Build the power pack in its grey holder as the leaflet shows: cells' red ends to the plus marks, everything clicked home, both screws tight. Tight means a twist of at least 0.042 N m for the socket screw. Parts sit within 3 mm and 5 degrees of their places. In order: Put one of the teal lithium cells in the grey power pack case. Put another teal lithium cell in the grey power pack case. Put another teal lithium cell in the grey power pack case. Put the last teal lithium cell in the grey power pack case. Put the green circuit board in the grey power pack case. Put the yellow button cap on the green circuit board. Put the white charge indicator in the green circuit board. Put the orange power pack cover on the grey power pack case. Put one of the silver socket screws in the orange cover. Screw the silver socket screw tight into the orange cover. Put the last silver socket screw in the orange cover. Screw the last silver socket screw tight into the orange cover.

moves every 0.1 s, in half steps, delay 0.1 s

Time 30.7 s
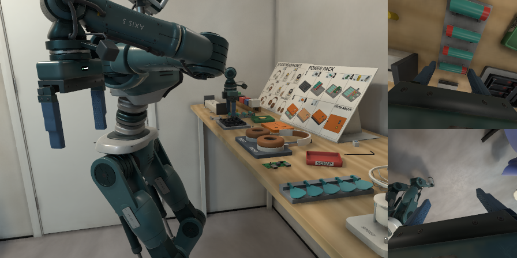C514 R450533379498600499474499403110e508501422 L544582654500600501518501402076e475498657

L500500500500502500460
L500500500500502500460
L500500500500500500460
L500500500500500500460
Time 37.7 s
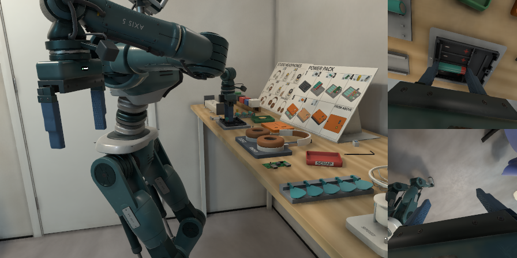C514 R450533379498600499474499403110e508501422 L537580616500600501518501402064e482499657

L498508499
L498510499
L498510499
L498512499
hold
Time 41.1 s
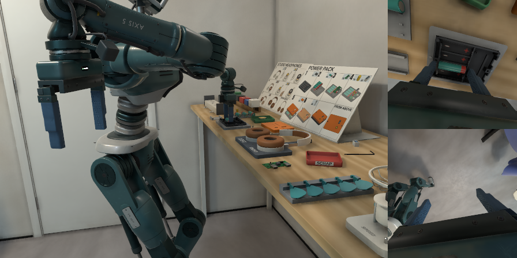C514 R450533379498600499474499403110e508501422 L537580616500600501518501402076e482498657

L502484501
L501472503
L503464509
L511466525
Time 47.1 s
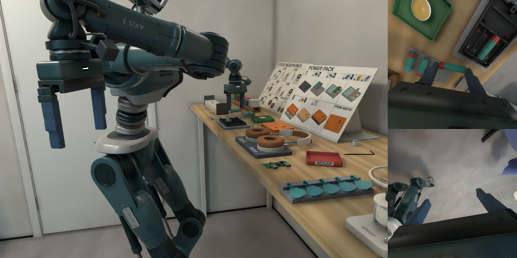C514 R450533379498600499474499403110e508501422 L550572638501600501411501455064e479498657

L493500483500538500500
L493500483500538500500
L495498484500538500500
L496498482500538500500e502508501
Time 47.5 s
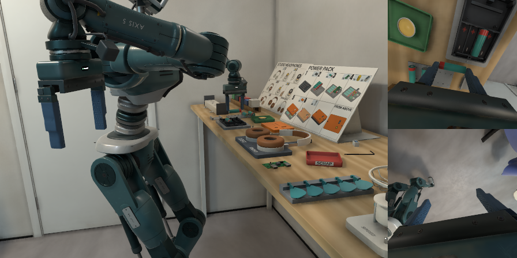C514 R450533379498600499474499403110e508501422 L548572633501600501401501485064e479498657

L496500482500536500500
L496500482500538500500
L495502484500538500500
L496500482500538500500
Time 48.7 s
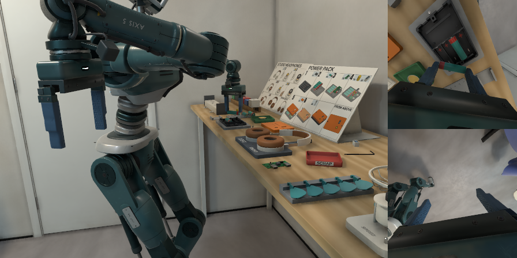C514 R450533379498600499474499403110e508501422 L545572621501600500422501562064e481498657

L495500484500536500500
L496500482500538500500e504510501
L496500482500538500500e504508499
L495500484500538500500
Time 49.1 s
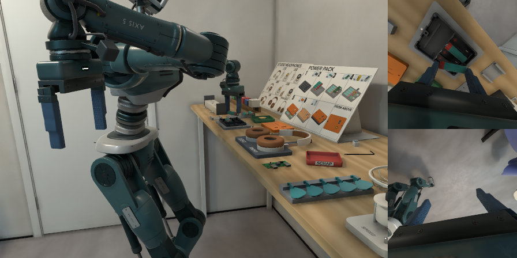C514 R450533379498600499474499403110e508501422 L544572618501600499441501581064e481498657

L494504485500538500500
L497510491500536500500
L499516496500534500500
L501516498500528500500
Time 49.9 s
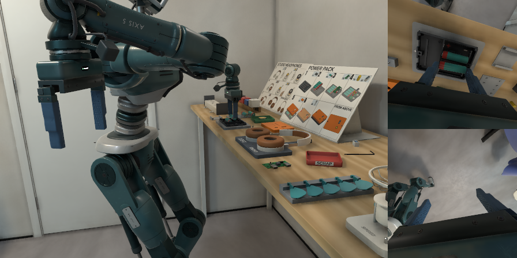C514 R450533379498600499474499403110e508501422 L543576615500600499479501598064e484498657

hold
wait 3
L501500503
L503500503
hold
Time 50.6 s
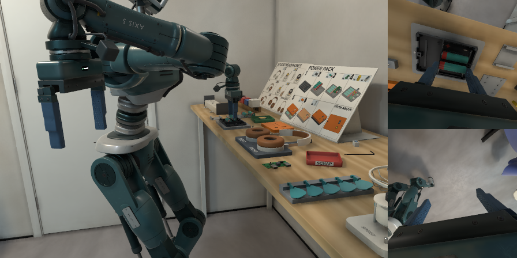C514 R450533379498600499474499403110e508501422 L543577615500600499482501598064e484498657

hold
hold
L500500500500502500500
hold
hold
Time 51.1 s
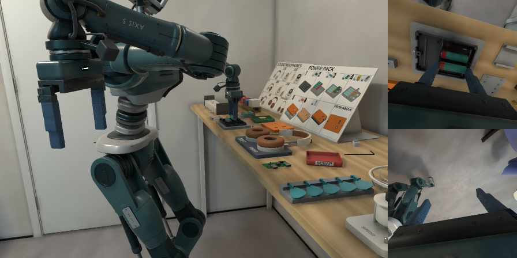C514 R450533379498600499474499403110e508501422 L544577615500600499482501598064e484498657

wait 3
L500502500
L500506500
L500508500
L500506500
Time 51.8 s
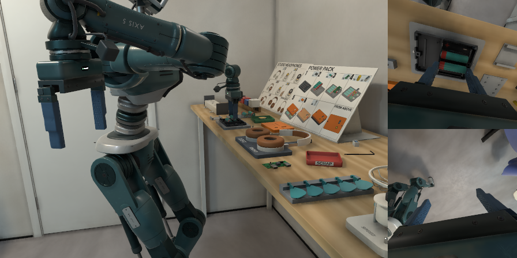C514 R450533379498600499474499403110e508501422 L544577615500600499482501598064e485498657

L500506500
L500506500
L500506500
L500506500
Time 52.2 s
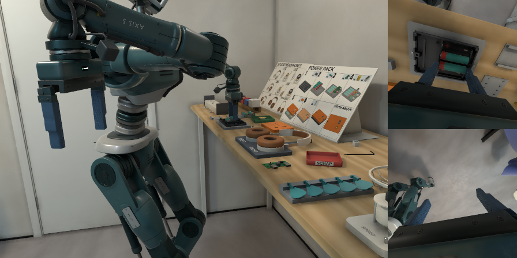C514 R450533379498600499474499403110e508501422 L544579615500600499483501598064e485498656

L500508500
L500510500
L500512500
L500512500
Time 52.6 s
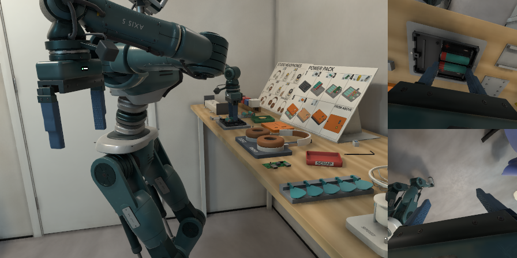C514 R450533379498600499474499403110e508501422 L544580615500600499483501598064e485498656

L500512500
L500510500
L500512500
hold
hold
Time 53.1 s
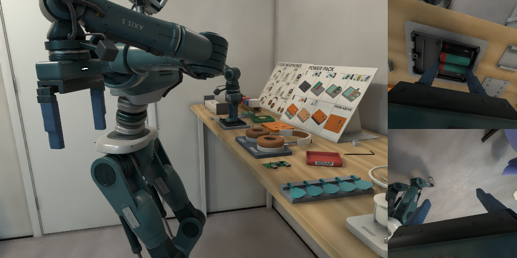C514 R450533379498600499474499403110e508501422 L544580615501600499483501598064e486498656

L502502501
hold
hold
L500502500
hold
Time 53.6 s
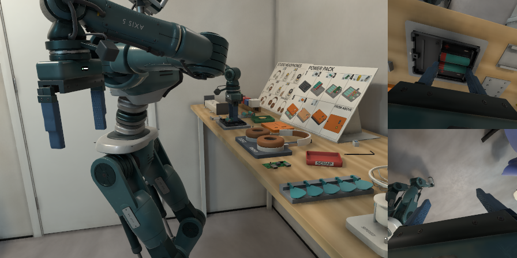C514 R450533379498600499474499403110e508501422 L544580615500600499483501598064e486498656

hold
L500502500500500500514
L500502500500500500512
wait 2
L500496500
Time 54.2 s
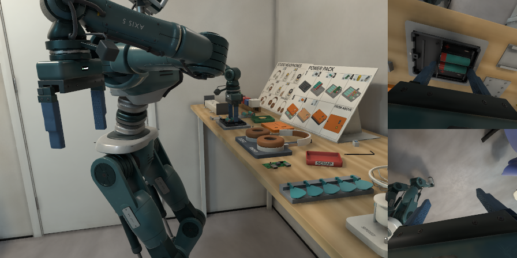C514 R450533379498600499474499403110e508501422 L544581615500600499483501598076e486498656

L500486500
L501474503
L502462507
L510462520
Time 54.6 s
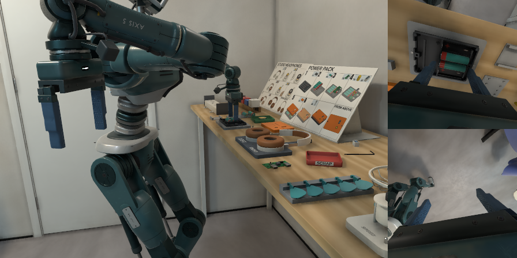C514 R450533379498600499474499403110e508501422 L544578615500600499482501598076e485498656

L520472542
L530486563
L535496571
L537500573
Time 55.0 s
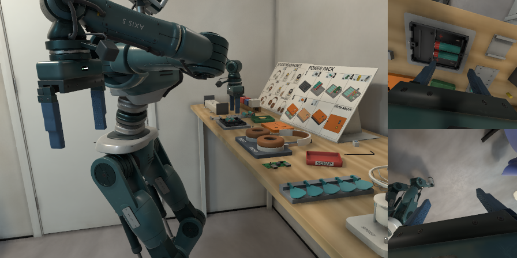C514 R450533379498600499474499403110e508501422 L546572621500600499483501598076e482497657

L536500575
L536500575
L538500576
L537504573
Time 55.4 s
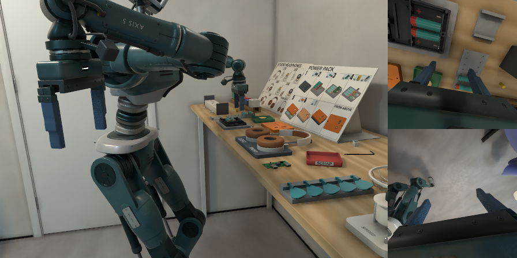C514 R450533379498600499474499403110e508501422 L554572637500600499483501598076e484497657

L532510568
L526520555
L516534533
L506540513
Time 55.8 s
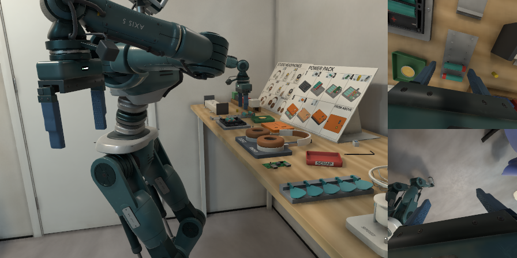C514 R450533379498600499474499403110e508501422 L561574653500600498483502598076e489498656

L501534503
L500522500
L500510500
hold
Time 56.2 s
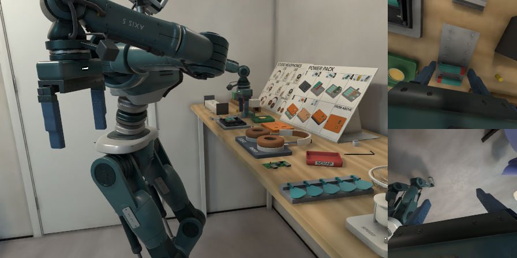C514 R450533379498600499474499403110e508501422 L562581654500600499483501598076e492499655

hold
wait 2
L500500500500500500460
L500500500500500500460
L500500500500500500460
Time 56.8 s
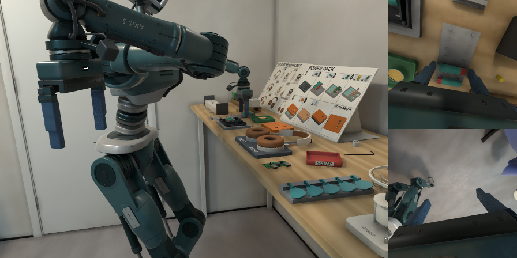C514 R450533379498600499474499403110e508501422 L562581654500600499483501598071e492499655

L500500500500500500490
L500500500500500500490
L500500500500500500490
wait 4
L500488500
L500476500500498500500
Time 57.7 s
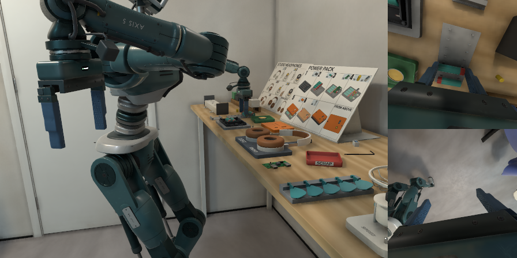C514 R450533379498600499474499403110e508501422 L562581654500600499483501598064e492499655

L500460500500496500500
L499454497500492500500e484502505
L494464492500482500500
L490482486500472500500
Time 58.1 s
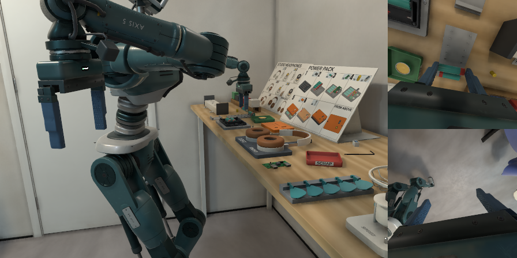C514 R450533379498600499474499403110e508501422 L562574654500600499480501598064e489498656

L489496484500466500500
L487500481500464500500
L487500481500462500500
L487500481500462500500
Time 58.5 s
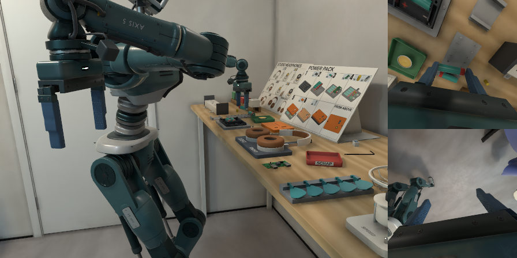C514 R450533379498600499474499403110e508501422 L560572650501600499455501589064e487498656

L487500481500462500500
L487500481500464500500
L487500481500462500500
L487500481498462499500
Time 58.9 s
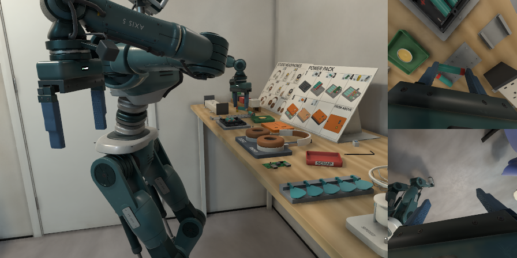C514 R450533379498600499474499403110e508501422 L557572647501600500433501574064e485497657

L485500480498462499500e489504503
L485500480499462502500
L487500481499462502500
L487500483500462500500
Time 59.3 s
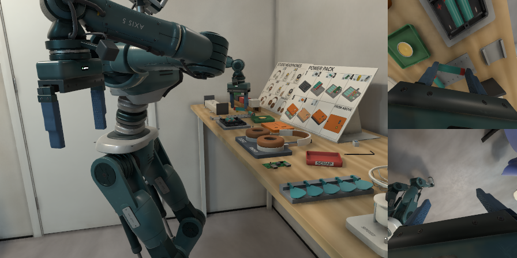C514 R450532379498600499474499403110e508501422 L555572643501600499417501555064e482497657

L487500483500462500500
L485500480500462500500
L485500480500462500500
L487500481500462500500
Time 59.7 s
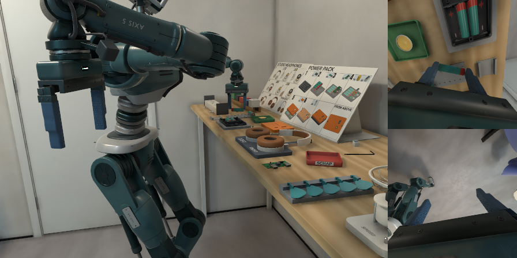C514 R450533379498600499474499403110e508501422 L552572639501600500404501527064e481497657

L487500481500464500500
L487500481500464500500
L487500481500462500500
L487500481500462500500e491506501
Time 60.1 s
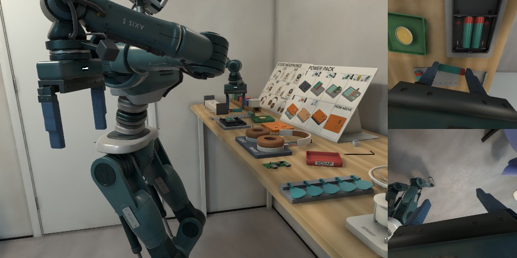C514 R450533379498600499474499403110e508501422 L549572636501600500400501501064e479496657

L487500483500462500500
L487498483500462500500
L485498480499462502500
L485500480499462502500
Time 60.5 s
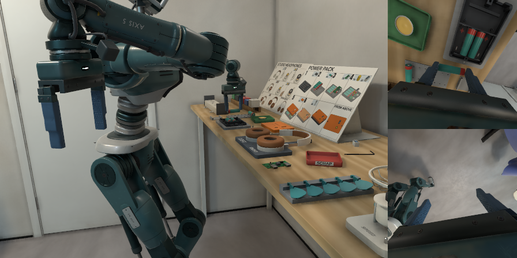C514 R450533379498600499474499403110e508501422 L546572632501600501404501473064e478497657

L487500481500462500500
L487500481500462500500
L487500481500464500500
L487500483500462500500
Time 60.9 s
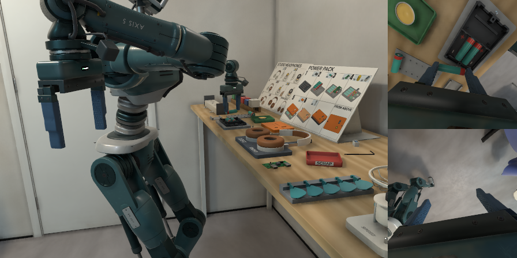C514 R450533379498600499474499403110e508501422 L543572628501600501415501448064e477496657

L487500483500462500500
L487498481500462500500
L487498481500462500500e493504502
L485500480500464500500e496504501
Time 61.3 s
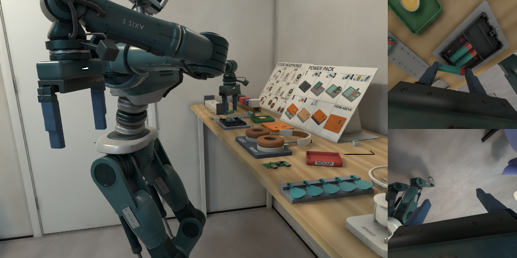C514 R450533379498600499474499403110e508501422 L541572625500600501432501427064e477496657

L485500480498464499500e494504500
L487500481500462500500
L487500481500462500500
L487500481500462500500
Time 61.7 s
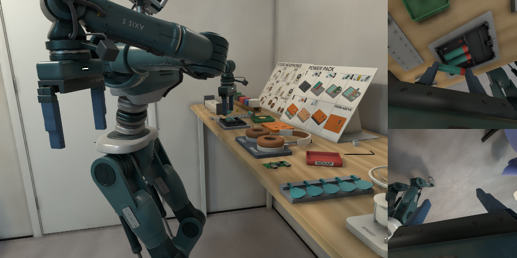C514 R450533379498600499474499403110e508501422 L538572621500600501454502411064e476497657

L485500482500462500500
L487500481499462502500
L489502482499462502500
L491504484500462500500
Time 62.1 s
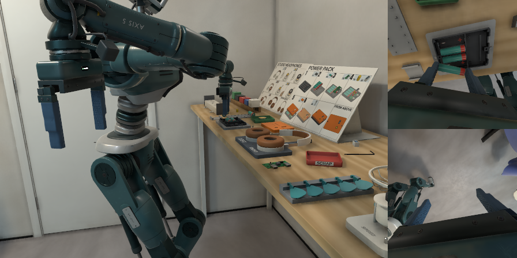C514 R450533379498600499474499403110e508501422 L535572617500600501477501403064e476496657

L491508489500464500500
L496514494500466500500
L499516497498472499500e503510499
L500514500500476500500e502508501
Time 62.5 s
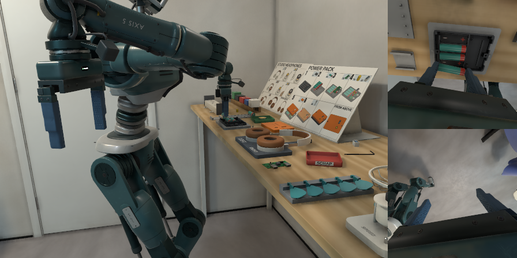C514 R450533379498600499474499403110e508501422 L533574615499600501505501400064e477496657

L500510500500482500500
L500508500500486500500
hold
hold
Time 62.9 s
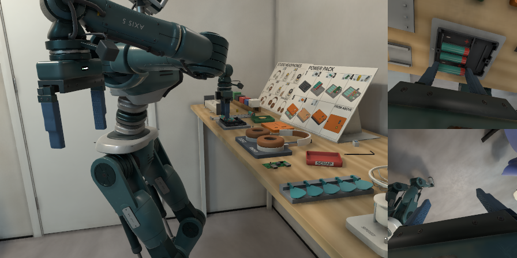C514 R450533379498600499474499403110e508501422 L533576615499600501518501402064e477497657

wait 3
L504500501
hold
L504500501
hold
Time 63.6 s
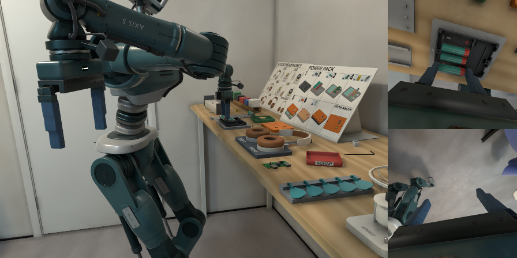C514 R450533379498600499474499403110e508501422 L533576615499600501518501402064e478497657

hold
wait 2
L499500502
hold
hold
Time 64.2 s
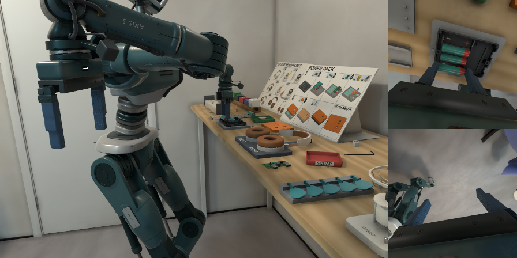C514 R450533379498600499474499403110e508501422 L534576615499600501518501402064e478497657

hold
hold
L499500497
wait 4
L500504500
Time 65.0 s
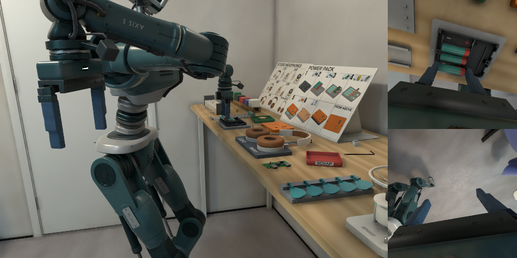C514 R450533379498600499474499403110e508501422 L533576615499600501518501402064e478497657

L500506500
L500508500
L500506500
L500508500
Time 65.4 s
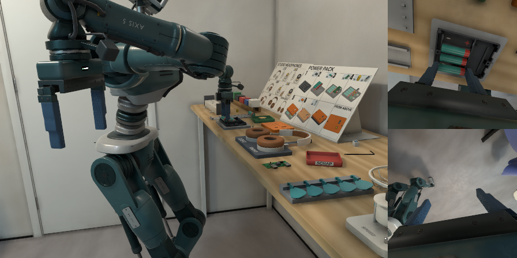C514 R450533379498600499474499403110e508501422 L533577615499600501518501402064e478497657

L500510500
L500512500
L500514500
L500514500
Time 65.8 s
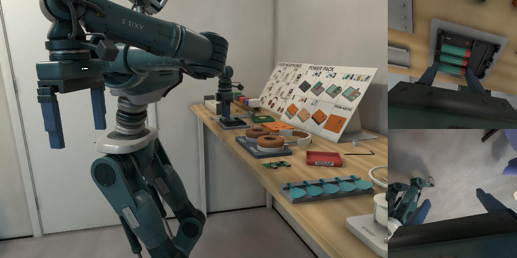C514 R450533379498600499474499403110e508501422 L533578615499600500518500402064e478497657

L500510500
L500510500
L500512500
L500512500
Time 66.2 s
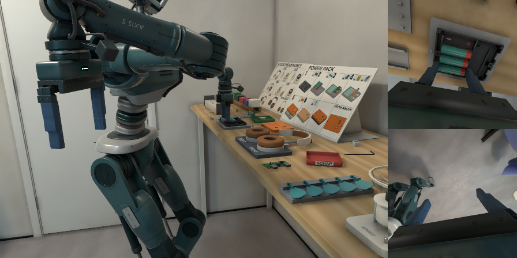C514 R450533379498600499474499403110e508501422 L533580615499600501518501402064e479497657

L500512500
L500514500
L500514500
hold
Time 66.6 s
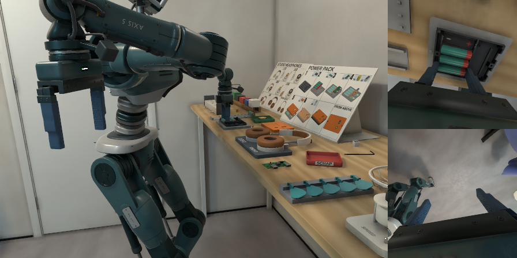C514 R450533379498600499474499403110e508501422 L533581615499600501518502402064e480497657

L502500501500500500500
hold
hold
hold
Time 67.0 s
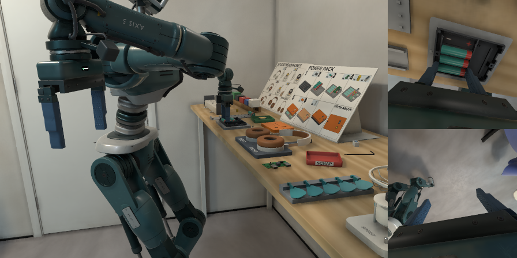C514 R450533379498600499474499403110e508501422 L533581615499600501518501402064e480497657

hold
hold
L500502500500500500514
L500502500500500500512
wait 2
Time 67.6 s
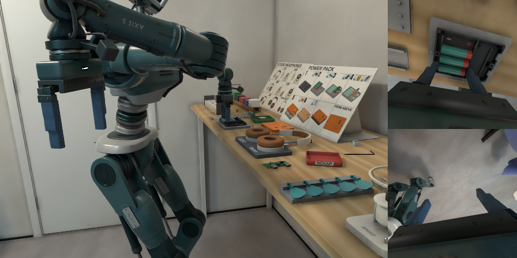C514 R450533379498600499474499403110e508501422 L533581615499600501518501402074e480497657

L500496500
L500486500
L501472503
L506460506
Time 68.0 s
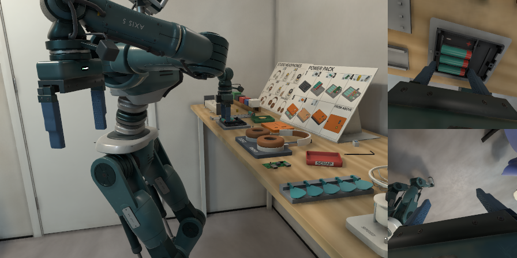C514 R450533379498600499474499403110e508501422 L533580615499600501518501402076e479497657

L519462519
L535474539
L549488556
L557496563
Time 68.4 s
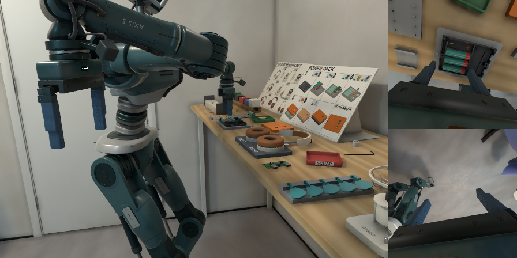C514 R450533379498600499474499403110e508501422 L537572619499600501518501402076e477497657

L560500567
L562500567
L560500567
L559500568
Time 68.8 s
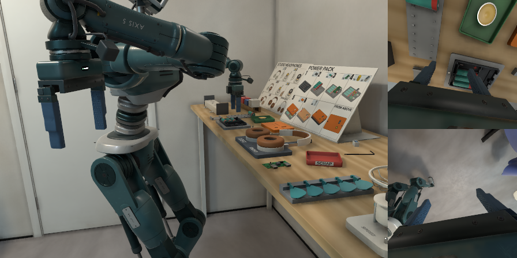C514 R450533379498600499474499403110e508501422 L548572631499600501518501402076e482497657

L559500568
L561500569
L558504566
L555508563501500498500
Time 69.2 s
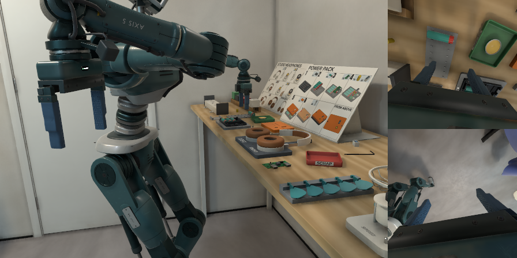C514 R450533379498600499474499403110e508501422 L562572647499600501518501402076e490499656

L544518551
L527534532
L512542515
L503538505
